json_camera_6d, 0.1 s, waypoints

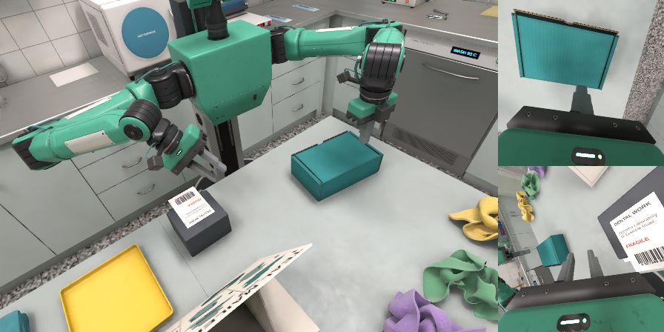R -79 15 691, 74 54 41, -67 65 35, 26. L 305 -74 744, 10 72 68, 88 -38 27, 0. Camera 625, -10 -72 -68
{"right": {"position": [-0.079, 0.015, 0.691], "rotation": [0.076, 0.531, -0.844, -0.672, 0.652, 0.350], "gripper": 0.026}, "left": {"position": [0.305, -0.074, 0.744], "rotation": [-0.456, -0.577, 0.678, 0.884, -0.379, 0.272], "gripper": 0.000}}

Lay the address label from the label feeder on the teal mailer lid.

{"right": {"position": [-0.135, 0.021, 0.695], "rotation": [-0.044, 0.544, -0.838, -0.534, 0.696, 0.480], "gripper": 0.026}, "left": {"position": [0.306, -0.074, 0.744], "rotation": [-0.451, -0.575, 0.683, 0.887, -0.372, 0.274], "gripper": 0.000}}
